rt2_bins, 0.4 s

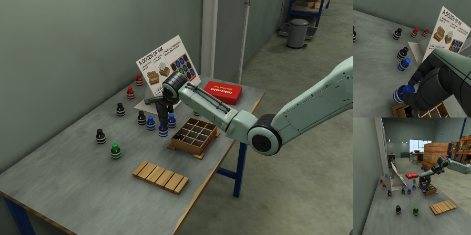R 649 376 130, 1 0 -100, 100 2 1, 8, tips 19 35 148, 21 73 150, 8 53 77, -14 50 69. Base. Camera -359 581 842, 80 -21 -56, -26 -97 -1

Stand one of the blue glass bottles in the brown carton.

0 137 76 153 128 128 128 255 128 128 128 128 128 128 128 129 127 128 129 127 128 128 128
